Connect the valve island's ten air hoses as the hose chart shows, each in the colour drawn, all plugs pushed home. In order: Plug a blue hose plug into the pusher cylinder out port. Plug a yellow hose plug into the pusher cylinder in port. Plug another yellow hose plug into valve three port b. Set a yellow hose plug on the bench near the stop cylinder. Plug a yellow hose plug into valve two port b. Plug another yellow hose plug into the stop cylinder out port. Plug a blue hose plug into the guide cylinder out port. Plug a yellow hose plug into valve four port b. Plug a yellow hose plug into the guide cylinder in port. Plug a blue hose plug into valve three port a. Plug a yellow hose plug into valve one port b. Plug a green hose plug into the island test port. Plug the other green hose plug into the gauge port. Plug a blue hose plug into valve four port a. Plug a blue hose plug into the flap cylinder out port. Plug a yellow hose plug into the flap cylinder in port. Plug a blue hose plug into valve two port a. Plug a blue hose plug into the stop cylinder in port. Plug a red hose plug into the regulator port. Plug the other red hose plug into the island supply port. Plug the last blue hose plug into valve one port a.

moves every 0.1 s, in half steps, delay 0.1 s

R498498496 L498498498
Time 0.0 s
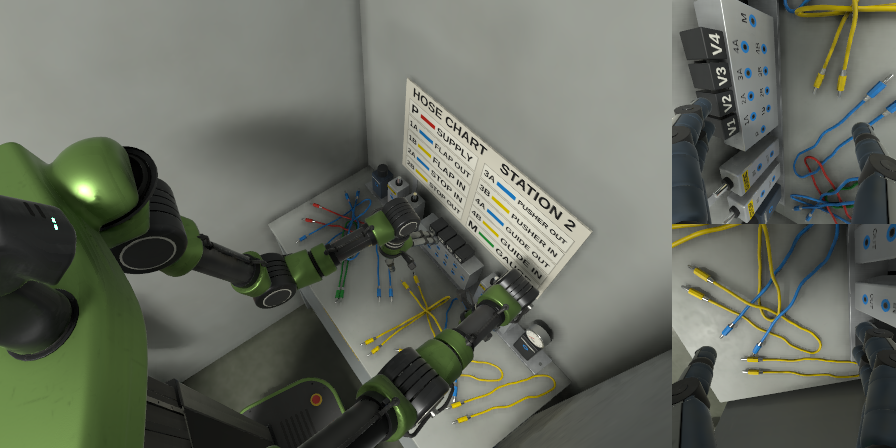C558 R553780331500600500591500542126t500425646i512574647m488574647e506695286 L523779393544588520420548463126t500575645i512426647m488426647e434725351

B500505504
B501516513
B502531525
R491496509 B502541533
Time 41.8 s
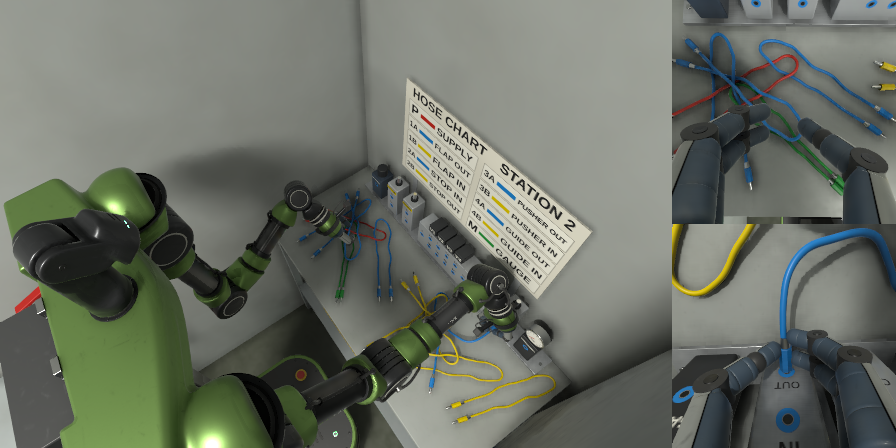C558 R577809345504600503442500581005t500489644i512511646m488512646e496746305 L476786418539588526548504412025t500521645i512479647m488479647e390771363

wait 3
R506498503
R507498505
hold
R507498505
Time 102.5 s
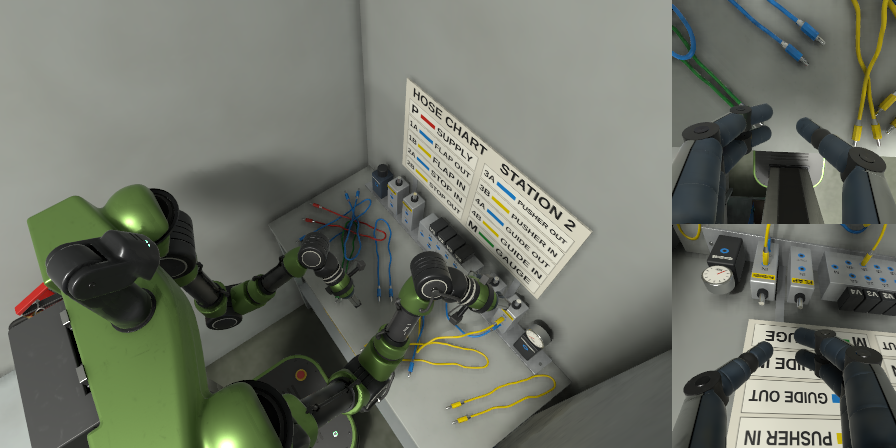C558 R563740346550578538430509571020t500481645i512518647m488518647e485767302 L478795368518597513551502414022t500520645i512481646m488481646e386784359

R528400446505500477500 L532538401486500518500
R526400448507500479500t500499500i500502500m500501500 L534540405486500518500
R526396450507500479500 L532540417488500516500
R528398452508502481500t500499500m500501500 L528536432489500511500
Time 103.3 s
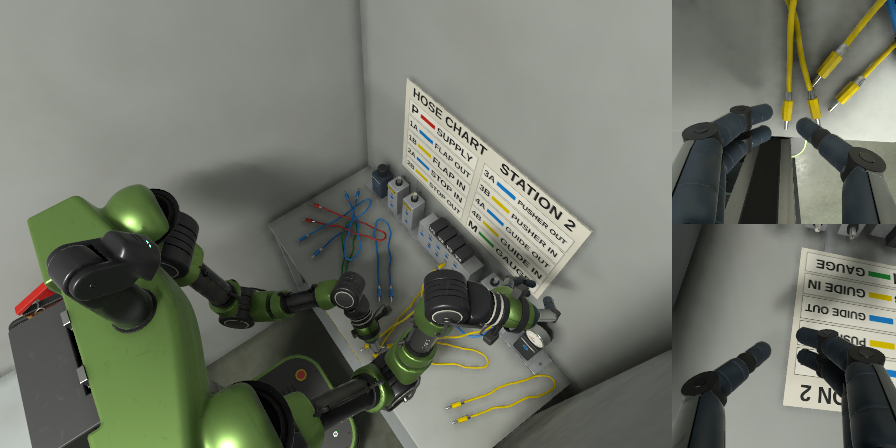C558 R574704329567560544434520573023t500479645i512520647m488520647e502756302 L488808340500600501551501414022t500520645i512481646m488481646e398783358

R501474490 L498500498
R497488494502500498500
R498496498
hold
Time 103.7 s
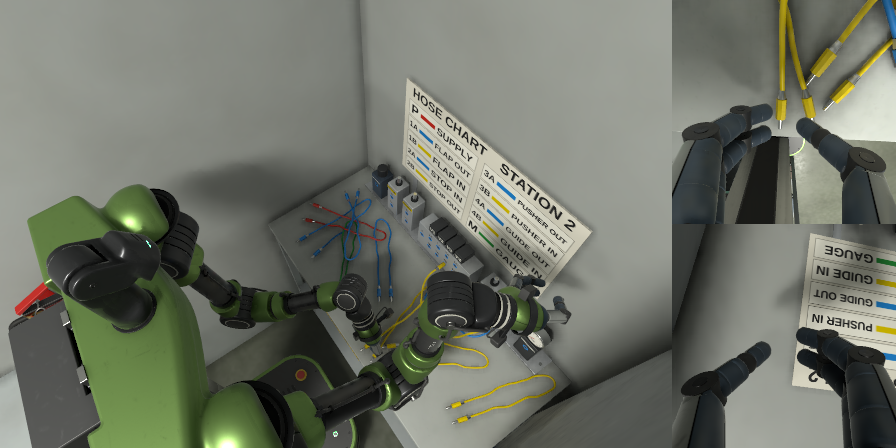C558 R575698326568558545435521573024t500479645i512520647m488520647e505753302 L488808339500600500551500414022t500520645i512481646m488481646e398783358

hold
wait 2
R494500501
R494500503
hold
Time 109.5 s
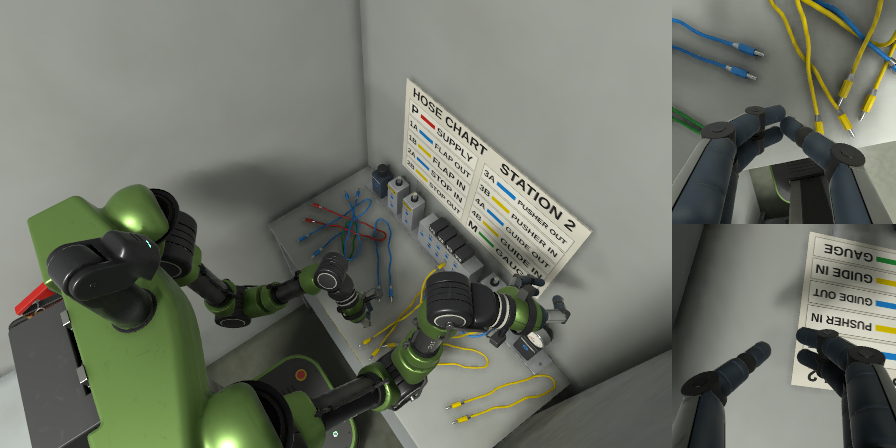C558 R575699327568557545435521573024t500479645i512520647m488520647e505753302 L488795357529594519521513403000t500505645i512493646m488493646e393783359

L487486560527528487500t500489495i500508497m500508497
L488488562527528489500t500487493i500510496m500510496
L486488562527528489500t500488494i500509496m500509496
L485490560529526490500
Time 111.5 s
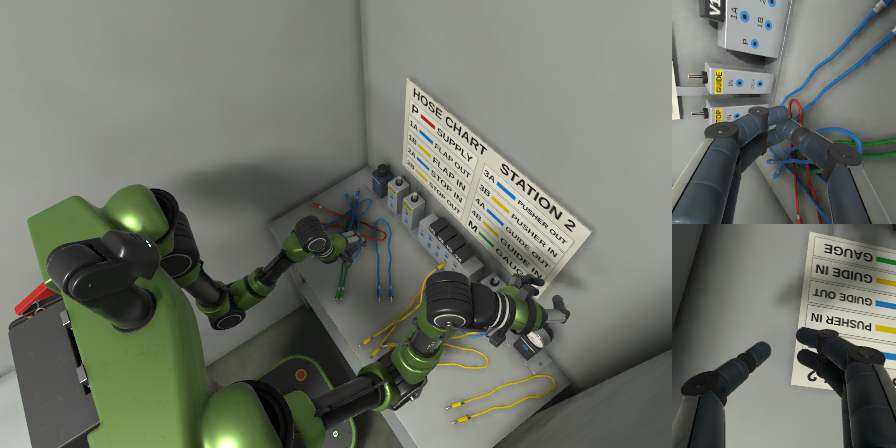C558 R574699327569557545435521573024t500479645i512520647m488520647e505753302 L485790410568559544455580460000t500501644i512496646m488496646e387784359

L502504534518516512500
hold
hold
hold
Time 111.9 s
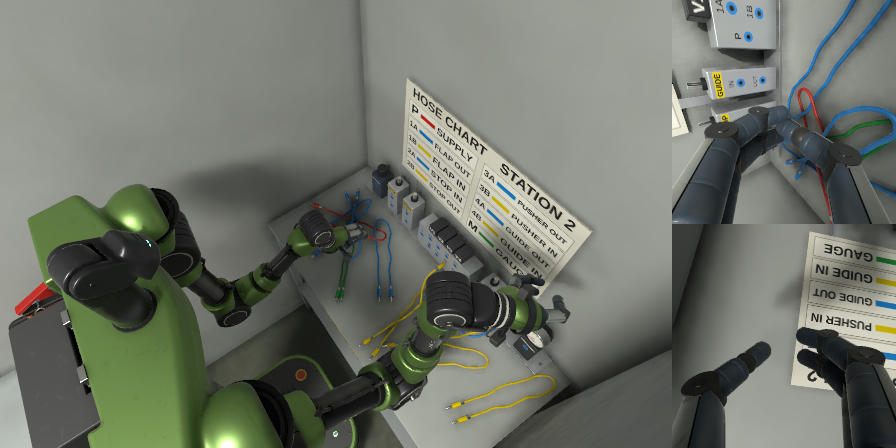C558 R575699327568557545435521573024t500479645i512520647m488520647e505753302 L486792417568560543445580475000t500501644i512496646m488496646e390783361

hold
L502502516507508509500
L506508533516518516500
L510510545519524522500
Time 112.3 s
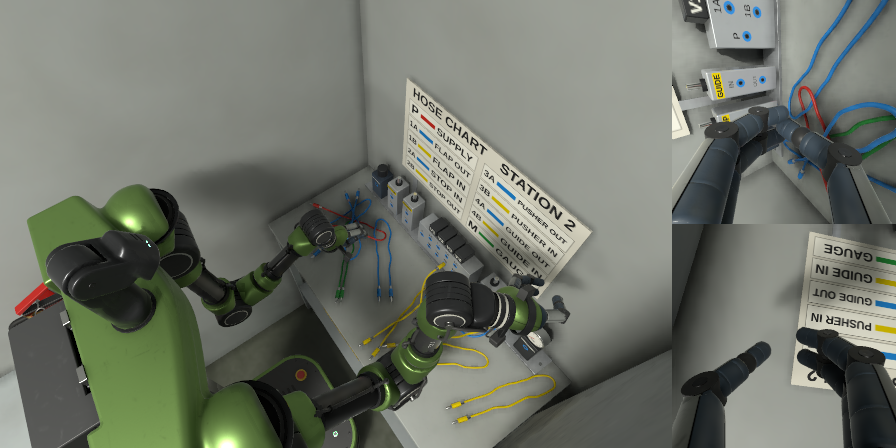C558 R574699327569557545435521573024t500479645i512520647m488520647e505753302 L486792419567560543442579479000t500501644i512496646m488496646e391783361

L508510547519526524500
L508506545517526524500
L507506541515528524500
L509506537513528525500
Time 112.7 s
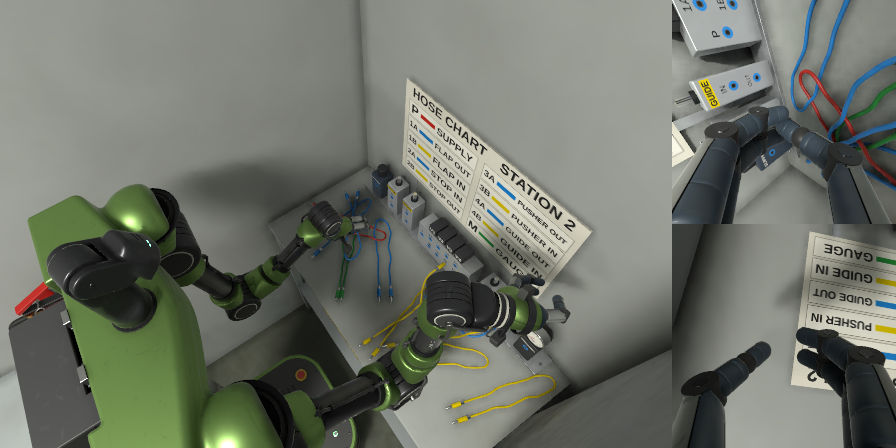C558 R575699327569557545435521573024t500479645i512520647m488520647e505753302 L488794427565565539430571498000t500501644i512496646m488496646e397783365

L512506535511528527500
L514508532509528527500
L514508531507528527500
L514508529505528526500
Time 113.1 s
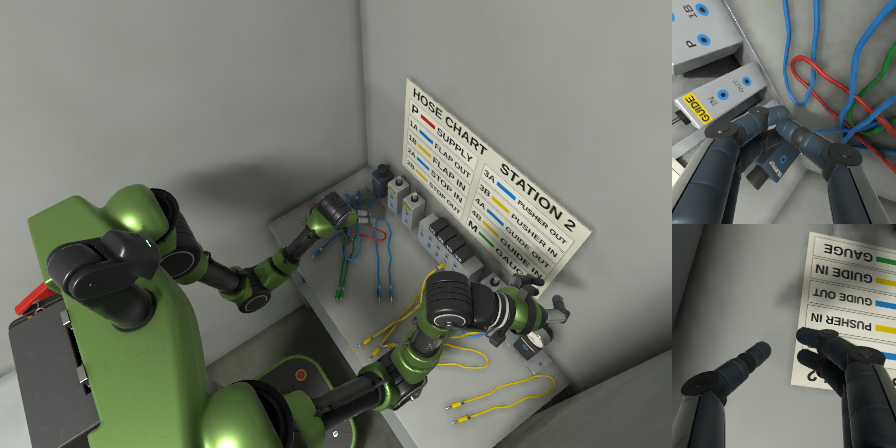C558 R574699327569557545435521573024t500479645i512520647m488520647e505753302 L491795434560573532420558516000t500501644i512496646m488496646e404781370

L513506525505530526500
L511506525503530526500
L511506523501530526500
L513508523497530527500
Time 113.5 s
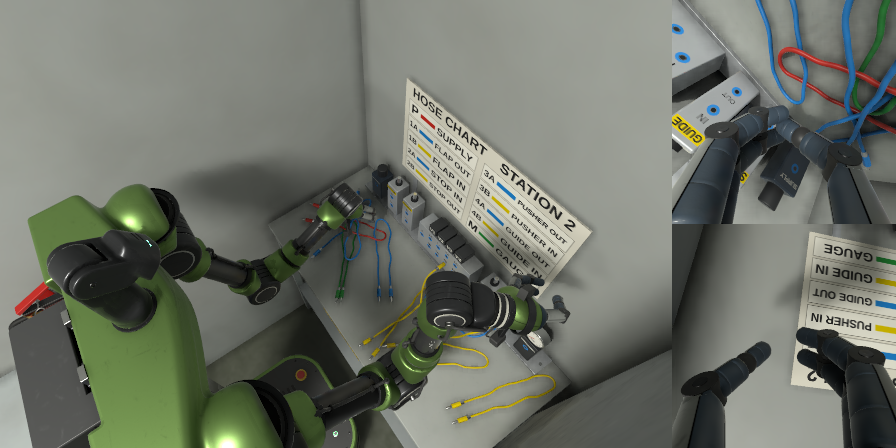C558 R574699327569557545435521573024t500479645i512520647m488520647e505753302 L493797438552582523417544533000t500501644i512496646m488496646e411778375

L515508522497530527500
L515508522495530525500
L513508523495530525500
L513510521493530523500
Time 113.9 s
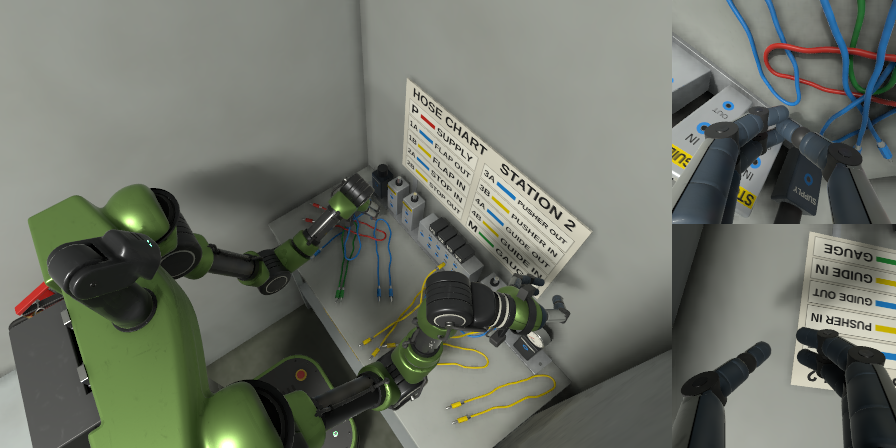C558 R574699327569557545435521573024t500479645i512520647m488520647e505753302 L496799442542590512418531548000t500501644i512496646m488496646e419775381

L510510519493532523500
L512510519491532523500
L512512519491532521500
L514512518488532520500
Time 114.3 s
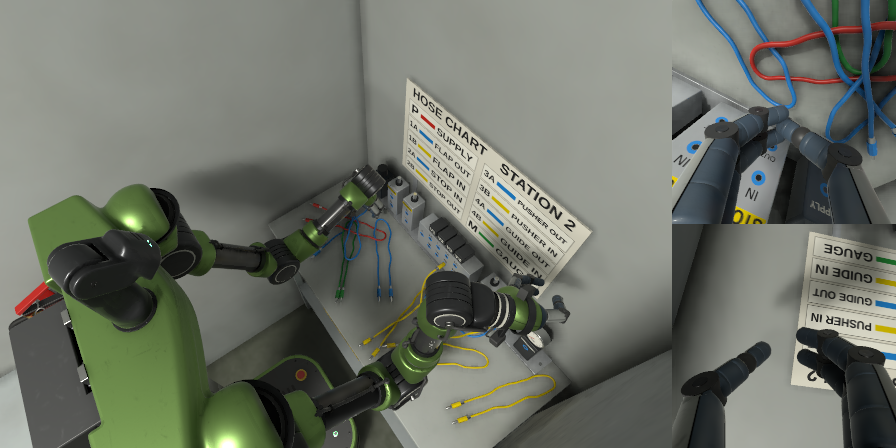C558 R574699327569557545435521573024t500479645i512520647m488520647e505753302 L498802446529596500425522563000t500501644i512496646m488496646e426770386

L514514516488532520500
L516512516488532518500
L516514514488532516500
L516512512491532509500
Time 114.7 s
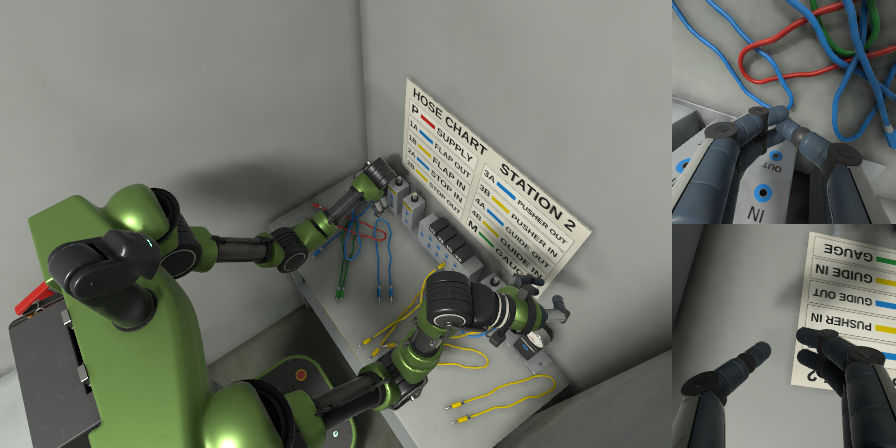C558 R574699327569557545435521573024t500479645i512520647m488520647e505753302 L501805449516598488437519575000t500501644i512496646m488496646e433764392

L511512511495528505500
L507508507498522500500
L505506505498514498500
L502502502500508498500
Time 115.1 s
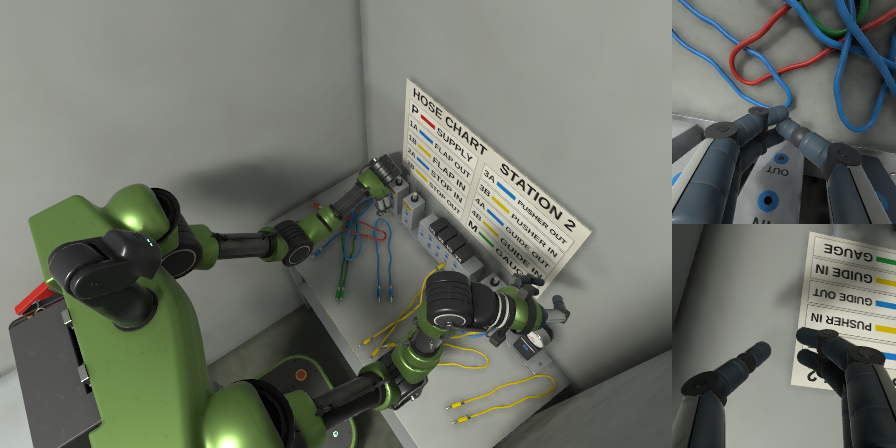C558 R574699327569557545435521573024t500479645i512520647m488520647e505753302 L503807451510598482450520584000t500501644i512496646m488496646e437760395

hold
R498498498
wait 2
Lt500494497i500505498m500505498
Lt500513505i500487504m500487504
Lt500539509i500468507m500461507
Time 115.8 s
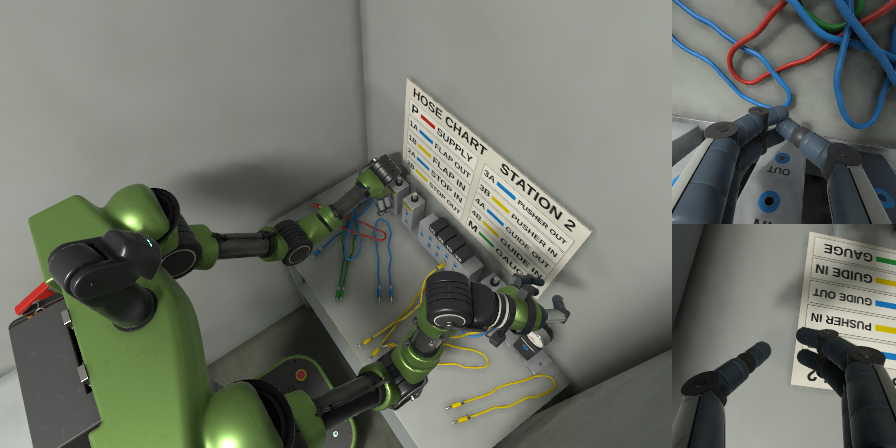C558 R574699327569557545435521573024t500479645i512520647m488520647e505753302 L504807451510598482452521585000t500502644i512496646m488496646e437760395

Lt500561505i500441504m500438503
Lt500557498i500451500m500450499
Lt500537494i500468497m500470496
Lt500520494i500479494m500482495
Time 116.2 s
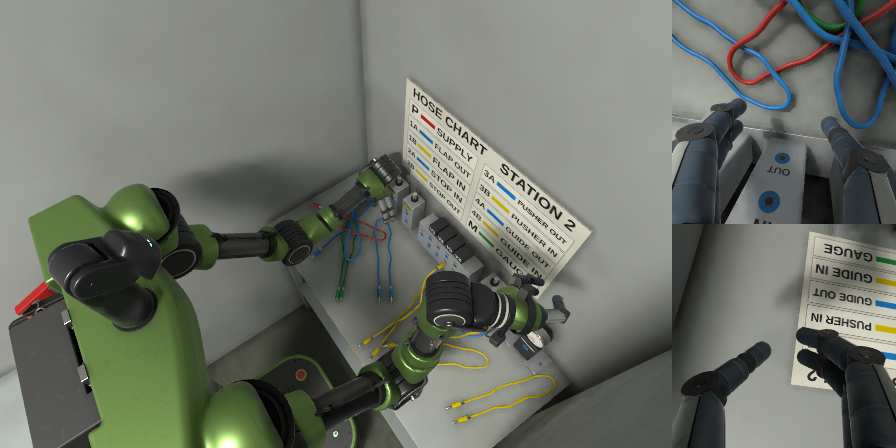C558 R574699327569557545435521573024t500479645i512520647m488520647e505753302 L504807451510598482452521585093t500555651i512447653m488444652e437760395

hold
hold
L495496495502494498500t500499500i500498499m500499499
L493492491503488496500t500494502i500503501m500504501
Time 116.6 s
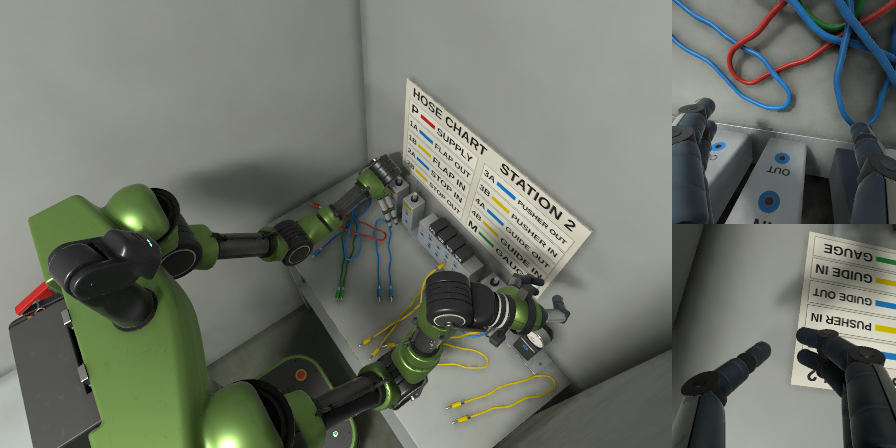C558 R574699327569557545435521573024t500479645i512520647m488520647e505753302 L503807451510598482452521585126t500574646i512428647m488427647e437760395

L488486483509478491500t500496500i500504500m500504500
L483480478512470486500t500493499i500507499m500507499
L480478472514466484500t500498499i500499499m500498499
L480478472514464482500t500496501i500502500m500502500
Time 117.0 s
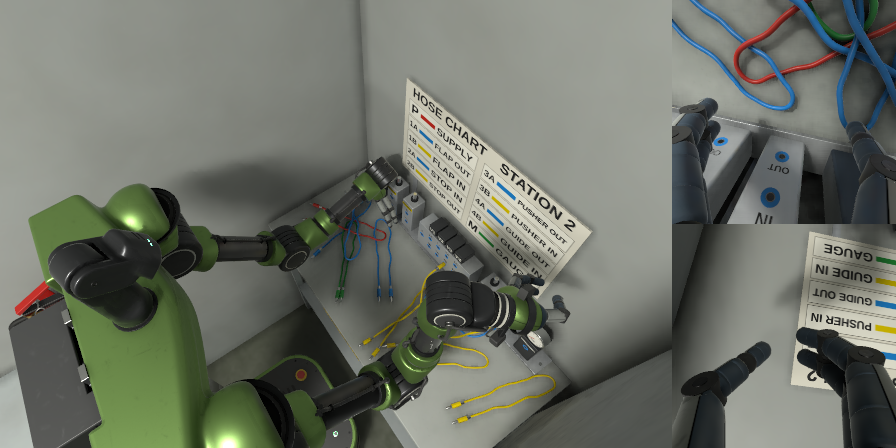C558 R574699327569557545435521573024t500479645i512520647m488520647e505753302 L502805448518598489441520578117t500568646i512433647m488433647e431765390

L482480472512466480500t500496499i500505499m500504499
L482482472511466478500t500492499i500511499m500511499
L482484472509466477500t500491499i500510499m500510499
L482484472509466477500t500489500i500512500m500511500
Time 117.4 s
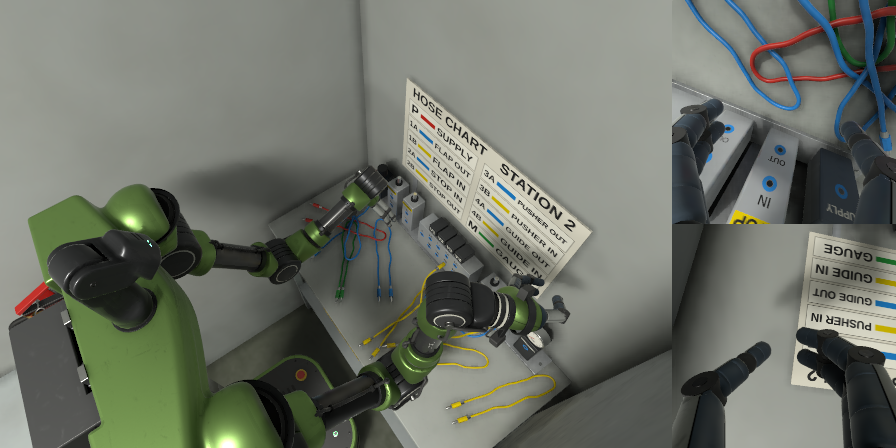C558 R574699327569557545435521573024t500479645i512520647m488520647e505753302 L499802444530595501429522567108t500563646i512438647m488437647e426770385

L484486472507466475500t500498500i500502500m500502500
L486486469505466475500t500494501i500505501m500505501
L486490469505466473500t500496500i500505500m500505500
L486490469503468473500t500492500i500509500m500509500
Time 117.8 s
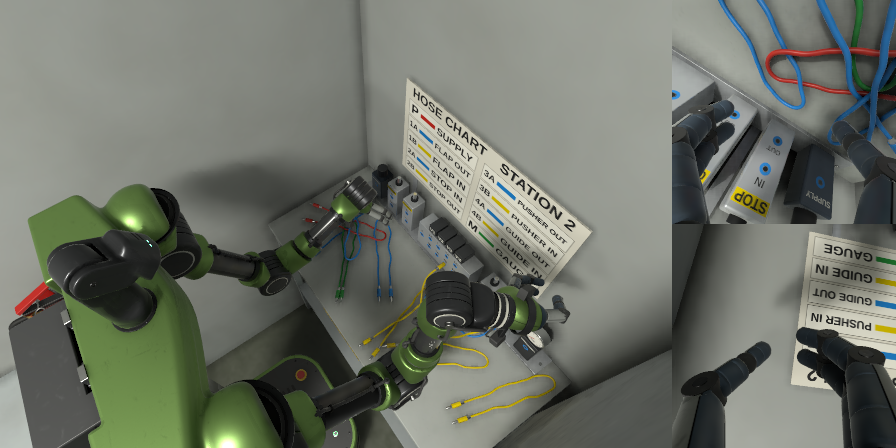C558 R574698327569557545435521573024t500479645i512520647m488520647e505753302 L497799439543589513420530552093t500555646i512446647m488445647e419775379

L486494468501468474500t500500499i500501500m500501500
L486494468499468474500t500494500i500504500m500504500
L486498466497468474500i500505499m500505500
L485498462495468472500t500492496i500509494m500508496
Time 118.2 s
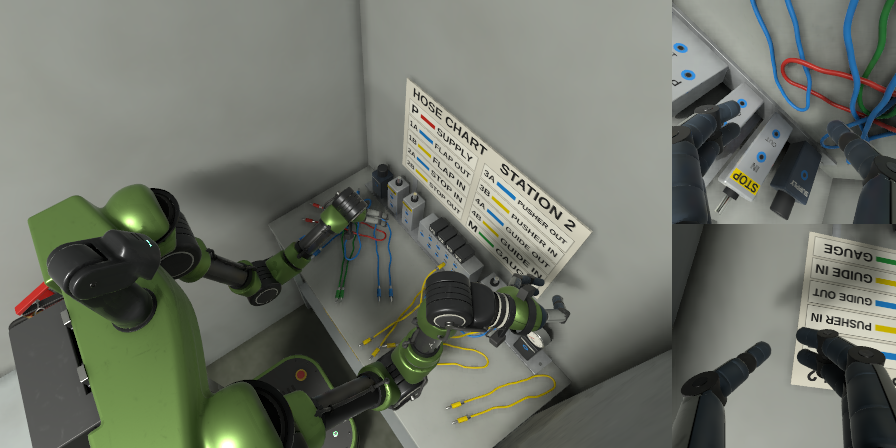C558 R574699327569557545435521573024t500479645i512520647m488520647e505753302 L495798434553581525417544535082t500550646i512451647m488450647e411779373

L487500459493468473500t500496498i500502500m500502499
L487502459491468473500t500493498i500504500m500504500
L487502459489468473500t500496493i500504493m500505493
L489502457487470473500i500509487m500510487
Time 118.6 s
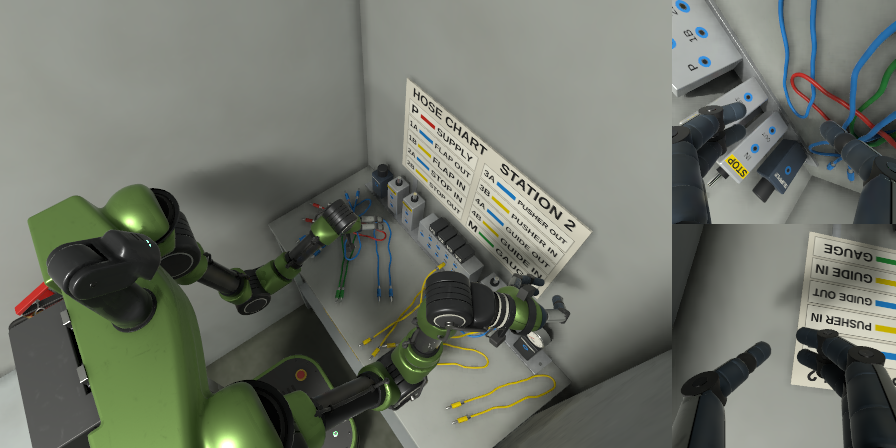C558 R574699327569557545435521573024t500479645i512520647m488520647e505753302 L492797427560573533420558516068t500542643i512457645m488456645e403781368

L490500453485470476500t500498493i500503493m500507489
L492500451483470476500t500496493i500503493m500503493
L494500450479470478500t500495494i500504496m500504496
L496502450477470479500t500495494m500504497
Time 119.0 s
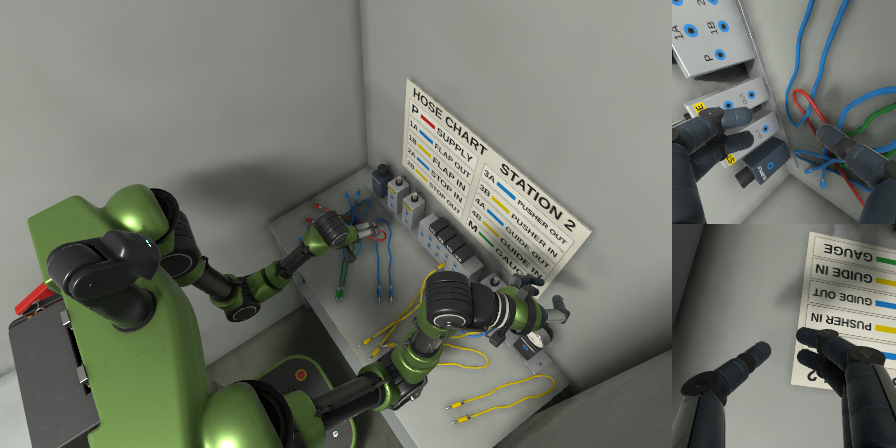C558 R574699327569557545435521573024t500479645i512520647m488520647e505753302 L491798419564566539430571496054t500537635i512465635m488466633e396783364

L496502450475472481500t500496497i500504498m500504498
L497504446474472483500t500496498i500504499m500503499
L497502446472472485500t500495500i500505500m500505500
L495502444472472485500t500495500i500505500m500505500
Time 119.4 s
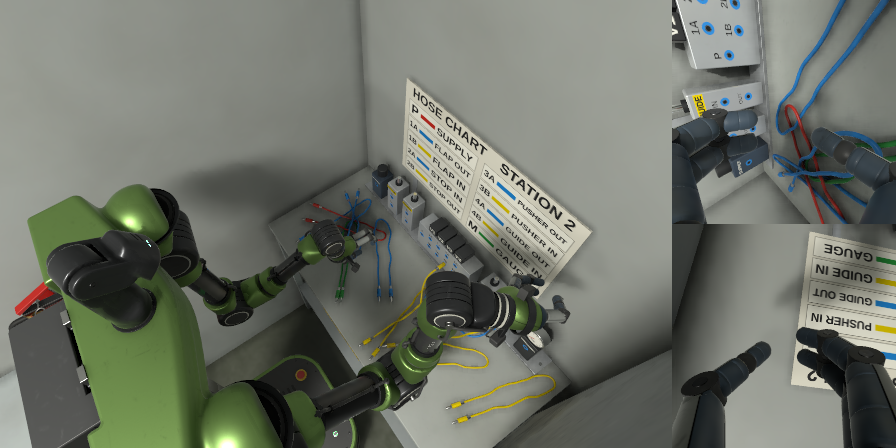C558 R574699327569557545435521573024t500479645i512520647m488520647e505753302 L490798410564564542442576472043t500531630i512471631m488471631e392783361

L495502444470472488500t500495500i500505500m500505500
L497502444468472490500t500498499i500502499m500501499
L497504444469474492500t500495498i500504499m500503499
L497504444467474494500t500499500i500501500m500501500
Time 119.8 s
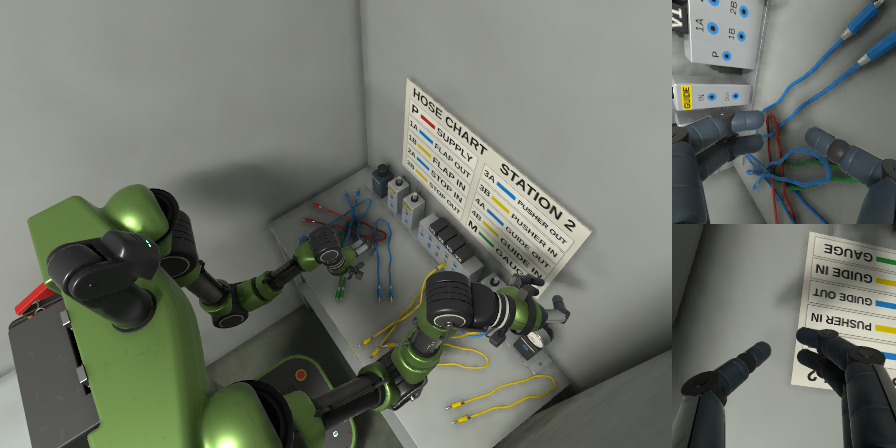C558 R574699327569557545435521573024t500479645i512520647m488520647e505753302 L490799400562567541455573449033t500526629i512476631m488476630e389784360

L497504444468474498500t500497500i500502500m500502500
L499502446468472500500t500498501i500503501m500502501
L499500446468472502500t500499500i500501500m500501500
L498500448468472504500t500496498i500503499m500503499
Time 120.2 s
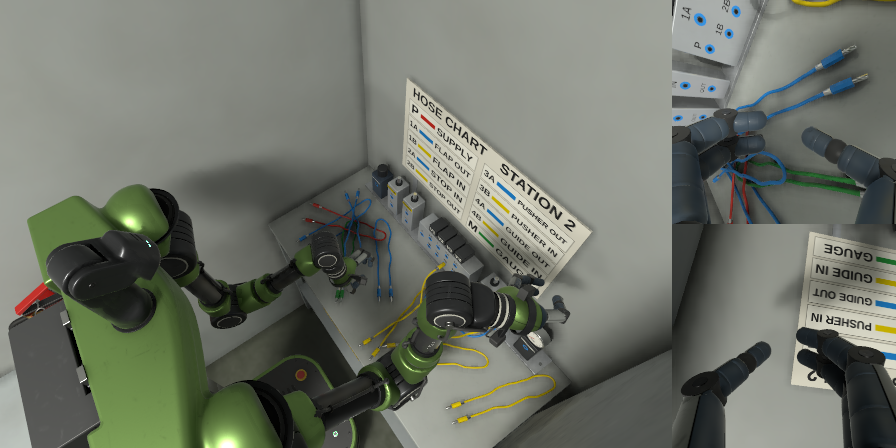C558 R574699327569557545435521573024t500479645i512520647m488520647e505753302 L489800390556574537467561428028t500523629i512478630m488477630e389784359

L498502448468472506500t500499500i500501500m500501500
L498502450469472508500t500496499i500503499m500503499
L498502452469472510500t500501501i500501500m500500501
L496502452471472510500t500497499i500503499m500503499
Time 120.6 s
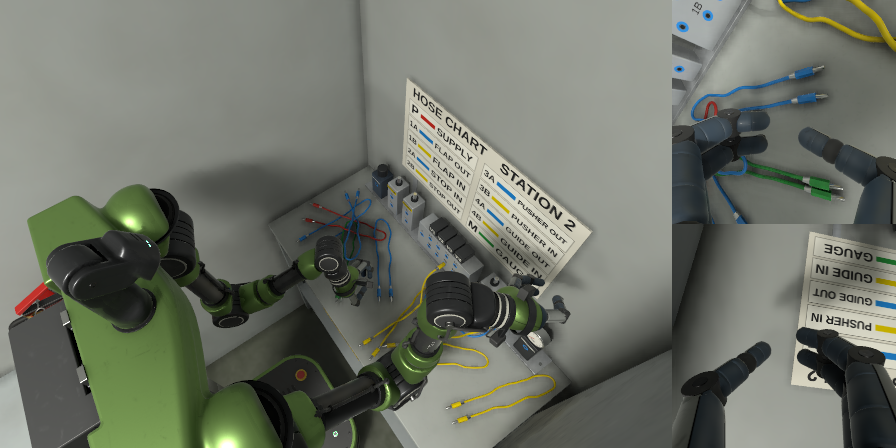C558 R574699327569557545435521573024t500479645i512520647m488520647e505753302 L489801380547583532480545413023t500520628i512480630m488479630e391783360

L498506450471472512500t500501501i500499501m500500501
L498508448473470511500i500499501
L499510446473470513500m500500501
L497512446475468513500
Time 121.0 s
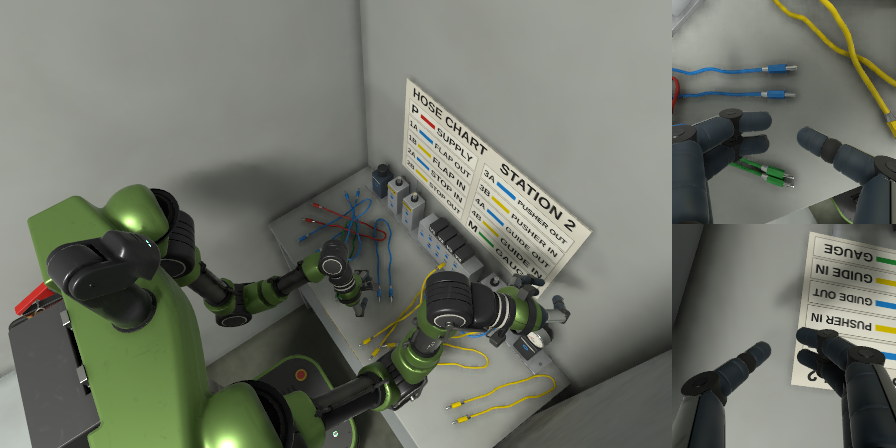C558 R574699327569557545435521573024t500479645i512520647m488520647e505753302 L488802371535590524494528404022t500520629i512481630m488480630e393783360

L497514444475468513500
L497516444478468515500
L497516444478468515500
L497516444478466517500
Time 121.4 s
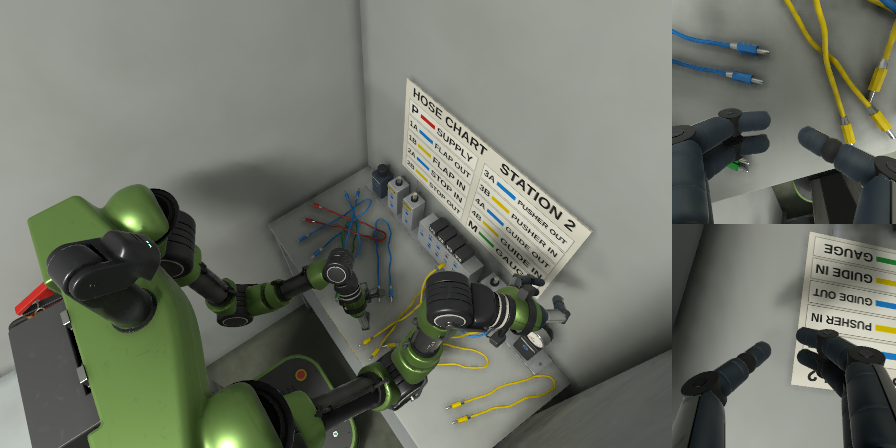C558 R574699327569557545435521573024t500479645i512520647m488520647e505753302 L488805360521597515514512402023t500520629i512481631m488481631e395783359

L499518442480466517500
L499520442482468516500
L498520448486470516500
L497516456488474514500
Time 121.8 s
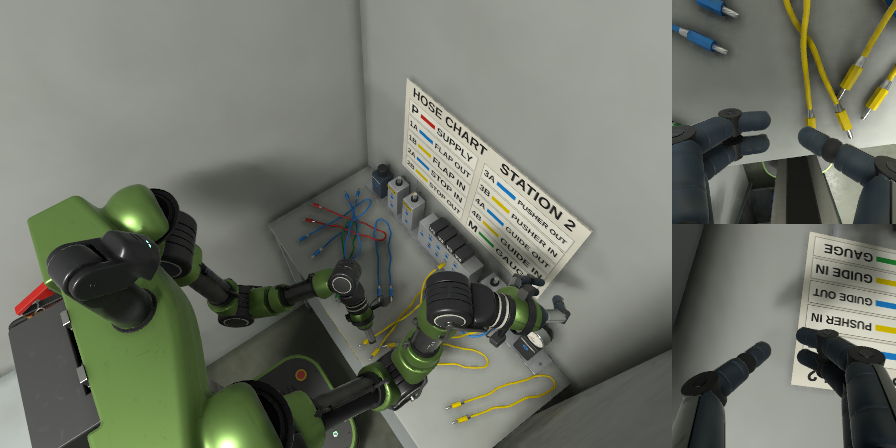C558 R574699327569557545435521573024t500479645i512520647m488520647e505753302 L488808350510599507532504405023t500520629i512481631m488481631e396783359

L498512466491480509500
L497508474495486505500
L498504486
L497500494498496500500
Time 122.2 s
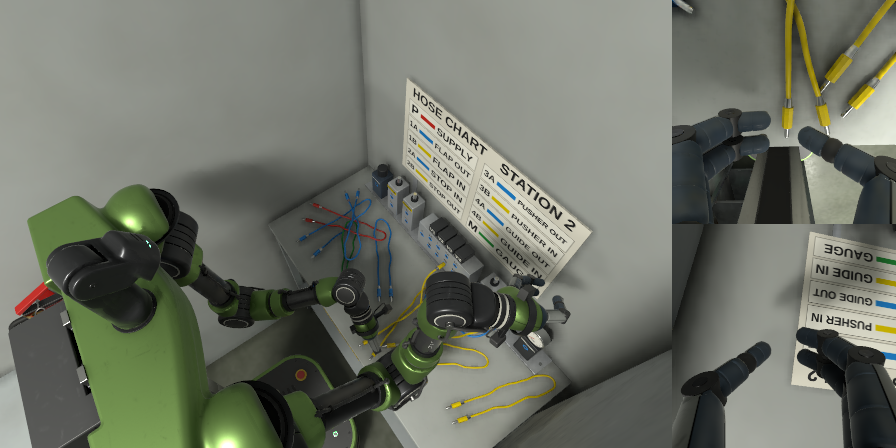C558 R574699327569557545435521573024t500479645i512520647m488520647e505753302 L487811343502600502544501410023t500520629i512481631m488481631e397783358

hold
hold
hold
L498504500
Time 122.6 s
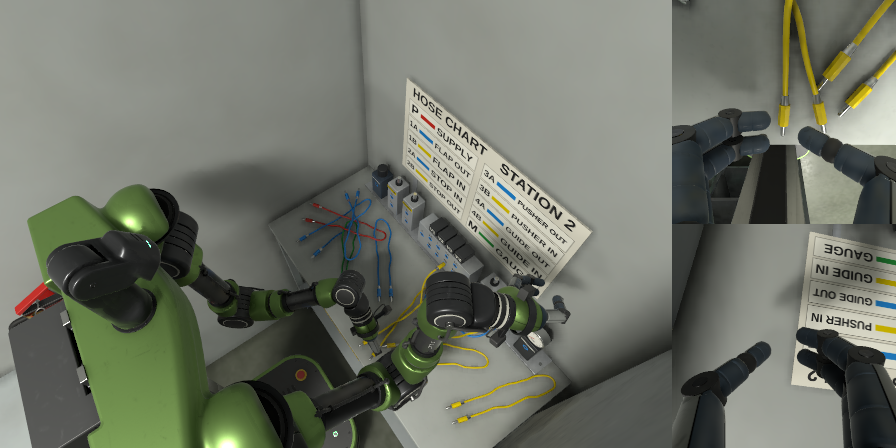C558 R574699327569557545435521573024t500479645i512520647m488520647e505753302 L487811343501600501546500411023t500520629i512481631m488481631e396783358

L498512500500498500500
L500520500498496502500
L500526498498494502500
L500530498
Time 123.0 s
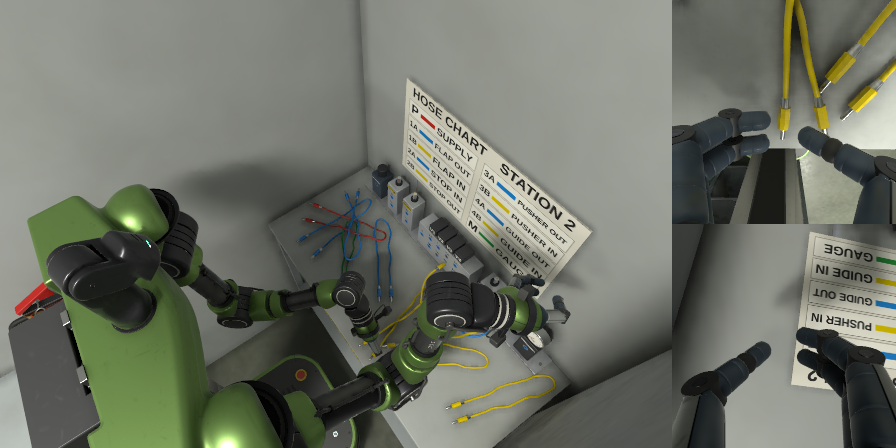C558 R574699327569557545435521573024t500479645i512520647m488520647e505753302 L487813343501600501547500412023t500520629i512481631m488481631e396783358

L498532498
L498528500
L498524500
L498518500
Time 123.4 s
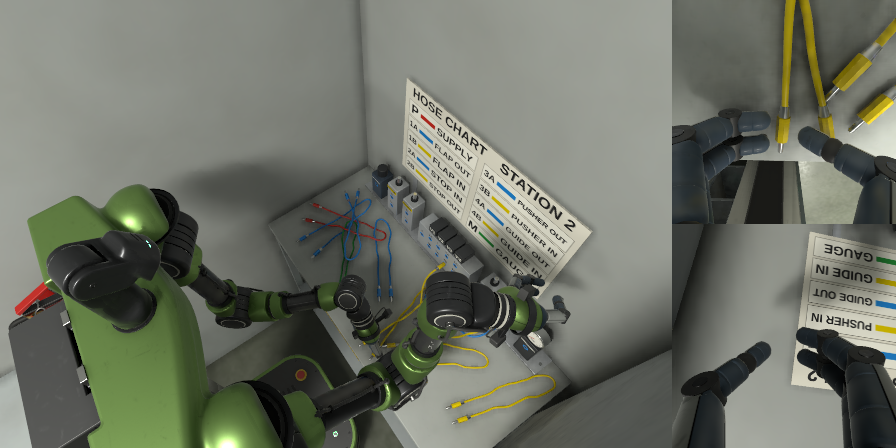C558 R574699327568557545435521573024t500479645i512520647m488520647e505753302 L487819342500600500549500413023t500520629i512481631m488481631e395783358

L498512498
hold
hold
hold
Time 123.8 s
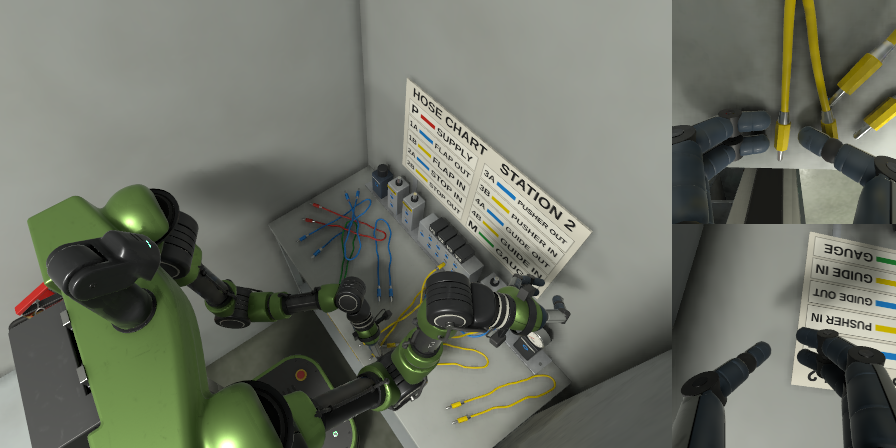C558 R574699327569557545435521573024t500479645i512520647m488520647e505753302 L487821342500600500549500413023t500520629i512481631m488481631e394783358

L500500500
Lt500496500i500504500m500504500
Li500505500m500505500
L498500500t500496500i500505500m500505500
Lt500496500i500505500m500505500
Lt500496501i500505500m500505500
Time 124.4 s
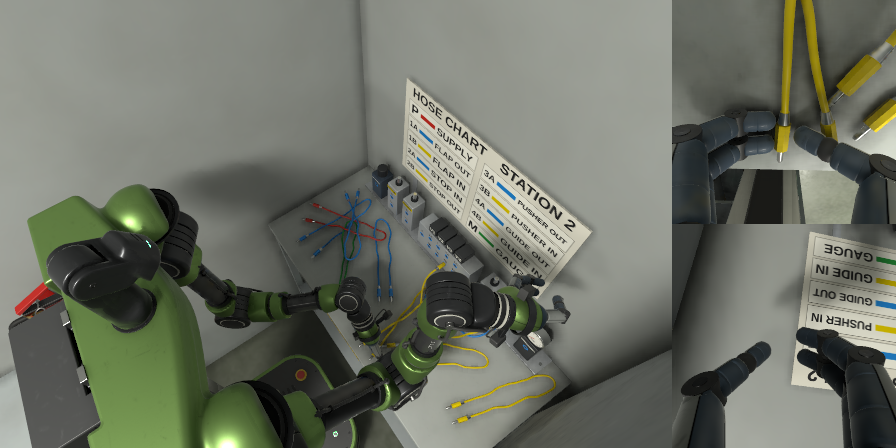C558 R574699327568557545435521573024t500479645i512520647m488520647e505753302 L488821342500600500549500413014t500516629i512485631m488485631e394783358

Lt500496501i500505500m500505500
Lt500500501i500505500m500501500
Lt500499499i500501499m500501499
Lt500497497i500502498m500502498
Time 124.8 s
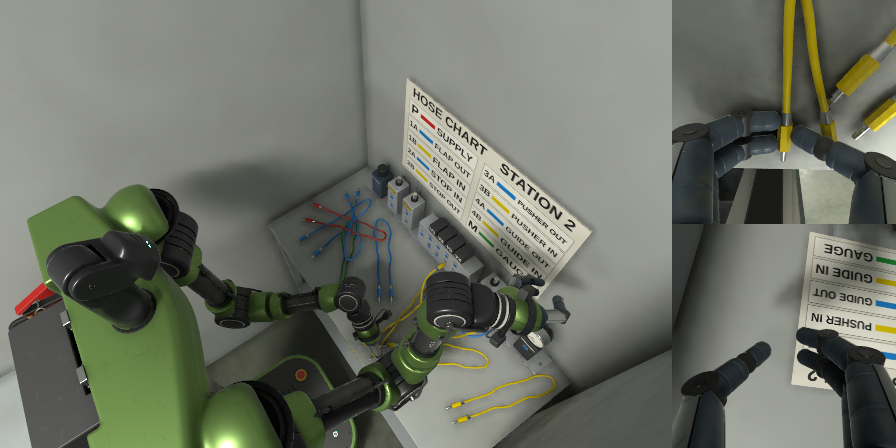C558 R574699327569557545435521573024t500479645i512520647m488520647e505753302 L488821342500600500549500413009t500514630i512489632m488488631e394783358

hold
Lt500497499
hold
hold
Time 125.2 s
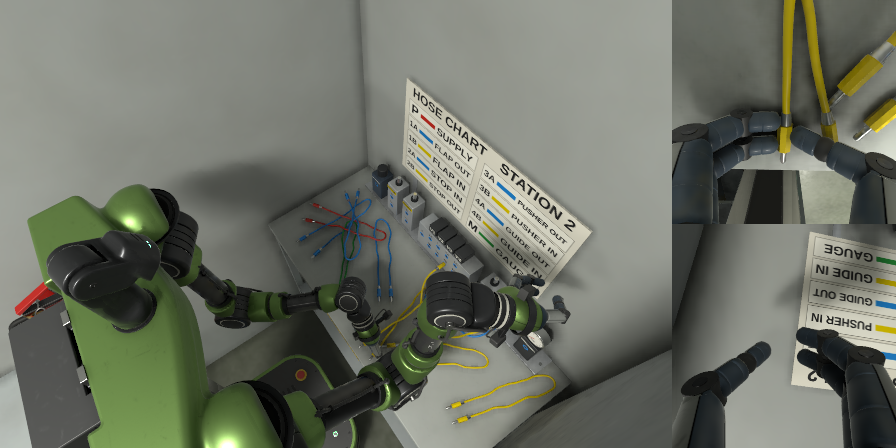C558 R575699327568557545435521573024t500479645i512520647m488520647e505753302 L488821342500600500549500413008t500514629i512489631m488488630e394783358

L498496500
L498494500
L498490500
L498486498
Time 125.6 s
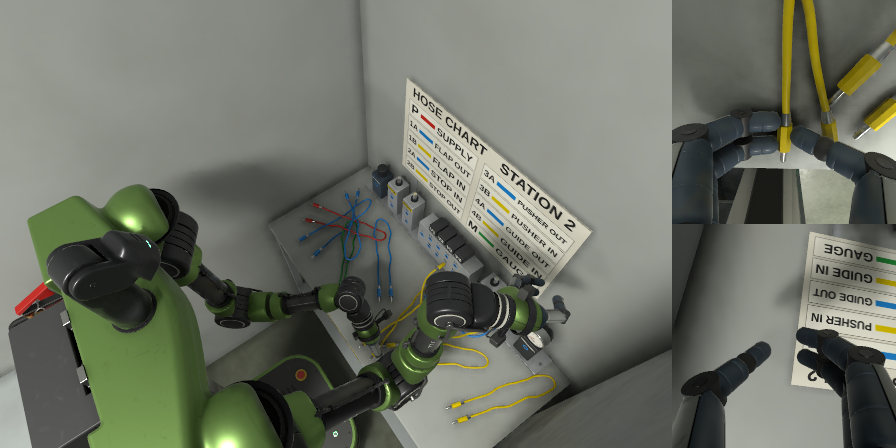C558 R574699327568557545435521573024t500479645i512520647m488520647e505753302 L488821342500600500549500413008t500514629i512489631m488488630e394783358

L498482498
L500480498
L500484500
hold
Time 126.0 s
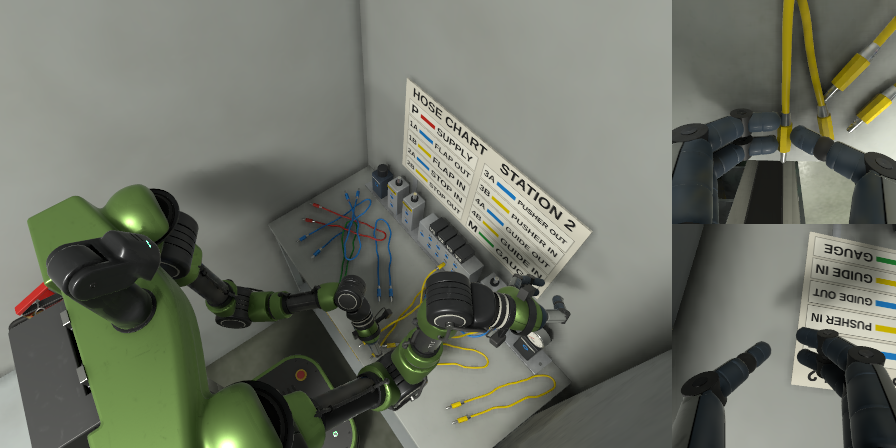C558 R574699327569557545435521573024t500479645i512520647m488520647e505753302 L488818342500600500549500413008t500514629i512489631m488488630e395783358

hold
hold
L497486504500502500500t500496498
L496468513502506498500t500494497i500504498m500504499
L495444521507512491500m500504498
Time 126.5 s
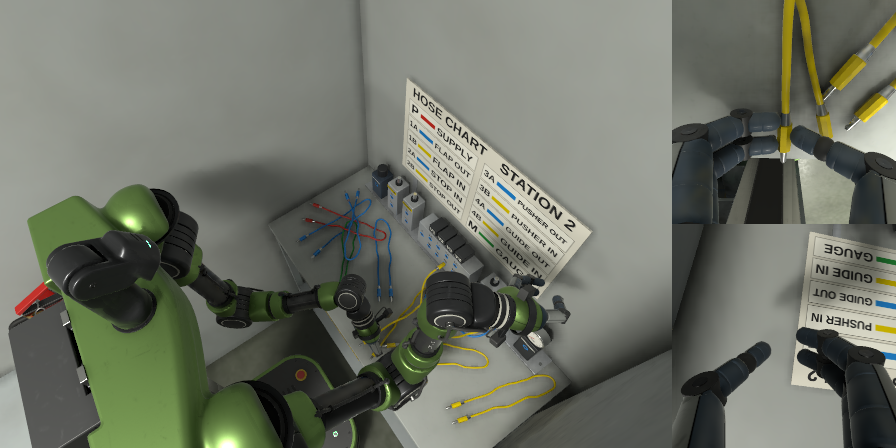C558 R574699327569557545435521573024t500479645i512520647m488520647e505753302 L488817342500600500548500412008t500514629i512489631m488488630e395783358

L496428529512516484500
L495430537516520480500t500495497i500505498m500505498
L494440545517524478500t500494496
L492456549520528479500t500495497
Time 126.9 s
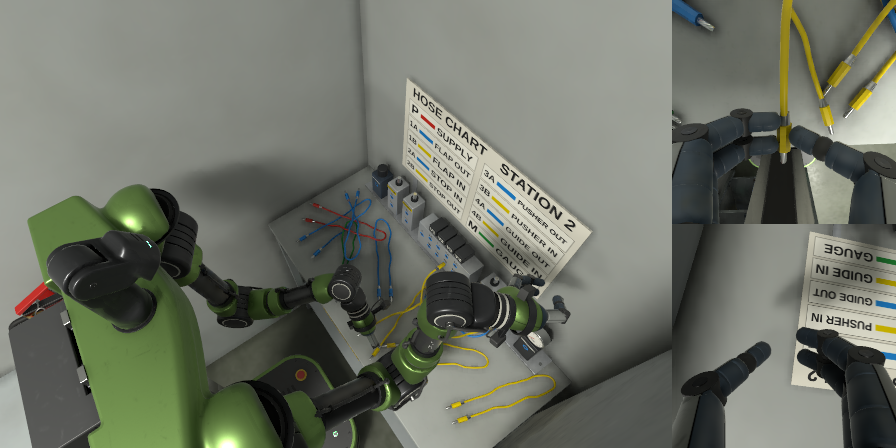C558 R575699327568557545435521573024t500479645i512520647m488520647e505753302 L487806347509599506540502409007t500513629i512489631m488489630e396783359

L491466554522528479500
L489474556524528481500
L489476556524528483500
L489480556524530485500
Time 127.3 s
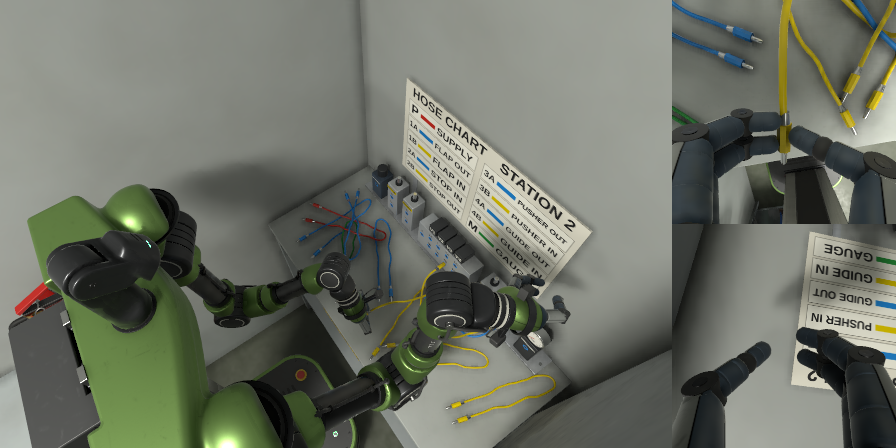C558 R574699327568557545435521573024t500479645i512520647m488520647e505753302 L487799357524596516525510404006t500513629i512489631m488489630e392783359

L489482558524530485500
L489484558527530487500
L489486554525528489500
L492492535517518494500
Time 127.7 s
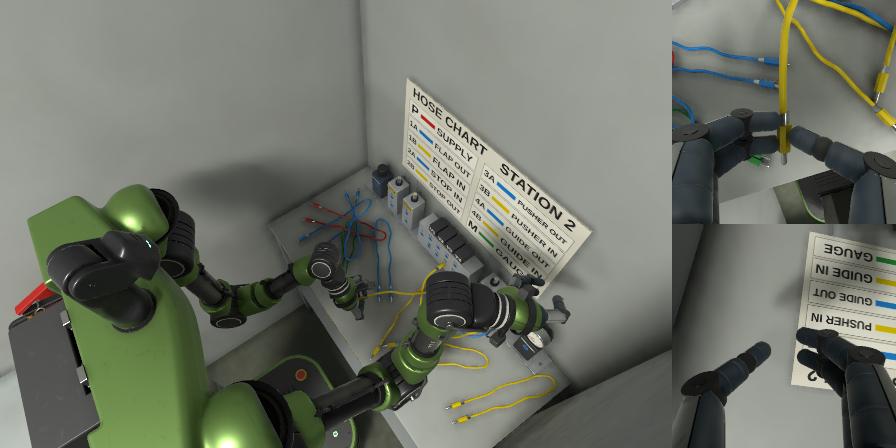C558 R574699327568557545435521573024t500479645i512520647m488520647e505753302 L485795368537590524508523403006t500513629i512489631m488489630e389784359

L496496517510508497500
L499498504t500497499i500503499m500503499
Lt500497499i500503499m500503499
Lt500499503i500503502m500503502
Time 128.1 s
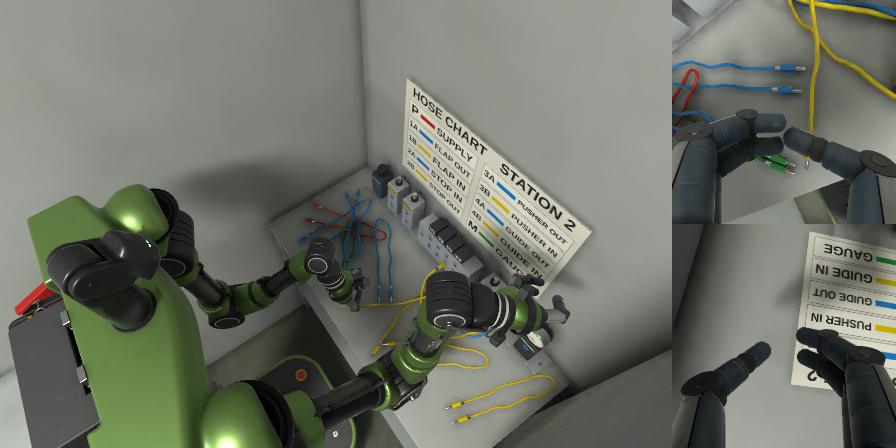C558 R574699327569557545435521573024t500479645i512520647m488520647e505753302 L485794373542587528500530405000t500508626i512493629m488493629e388784359

Lt500499504
Lt500499503
R498496498 Lt500499499i500502499m500502499
R498490498e500492502 Lt500495497i500504498m500504498e496492500
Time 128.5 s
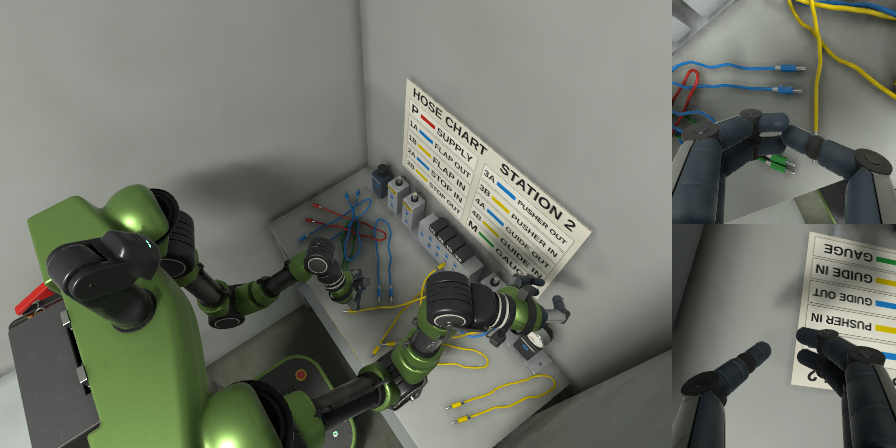C558 R574699327569557545435521573024t500479645i512520647m488520647e505753302 L485794373542587528501530405000t500506629i512495631m488495631e388784359

R498482498e500484502 L498500500t500494496i500506497m500506497e492484499
R496474500e498476500 Lt500493496i500506497m500506497e488476498
R496468500e498470500 Lt500496498i500504498m500504498e485470496
R496464500e498464500 L498502498t500497499i500502499m500502499e483464496
